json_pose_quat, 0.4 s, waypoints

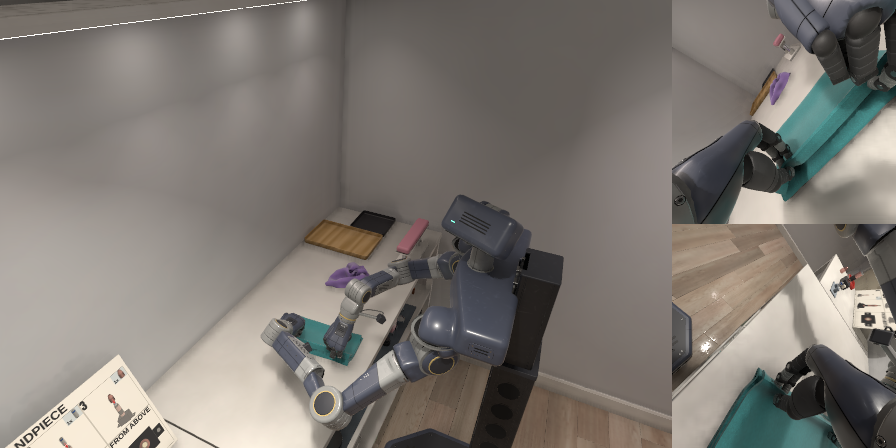R 409 67 34, 21 -19 -96, 2 98 -20, 2, tips 13 33 125, 24 51 125, 6 50 126, -10 41 57, -21 41 52. L 579 69 35, 26 -24 -94, 4 97 -24, 2, tips 15 -37 125, 24 -57 125, 6 -52 127, -10 -41 57, -22 -42 51. Base. Camera -35 1060 1179, 37 -78 -51, -90 -44 2
{"right": {"position": [0.409, 0.067, 0.034], "rotation": [0.106, -0.001, 0.989, -0.099], "gripper": 0.002, "thumb": [0.013, 0.033, 0.125], "index": [0.024, 0.051, 0.125], "middle": [0.006, 0.050, 0.126], "ring": [-0.010, 0.041, 0.057], "little": [-0.021, 0.041, 0.052]}, "left": {"position": [0.579, 0.069, 0.035], "rotation": [0.132, 0.004, 0.984, -0.123], "gripper": 0.002, "thumb": [0.015, -0.037, 0.125], "index": [0.024, -0.057, 0.125], "middle": [0.006, -0.052, 0.127], "ring": [-0.010, -0.041, 0.057], "little": [-0.022, -0.042, 0.051]}, "base": [0.000, 0.000, 0.000]}

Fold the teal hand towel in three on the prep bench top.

{"right": {"position": [0.410, 0.066, 0.045], "rotation": [0.106, 0.000, 0.989, -0.099], "gripper": 0.000, "thumb": [0.016, 0.049, 0.120], "index": [0.022, 0.045, 0.123], "middle": [0.005, 0.043, 0.122], "ring": [-0.011, 0.042, 0.056], "little": [-0.021, 0.042, 0.051]}, "left": {"position": [0.579, 0.068, 0.046], "gripper": 0.000, "thumb": [0.016, -0.050, 0.121], "index": [0.023, -0.053, 0.124], "middle": [0.005, -0.043, 0.123], "ring": [-0.011, -0.042, 0.056], "little": [-0.021, -0.042, 0.051]}}
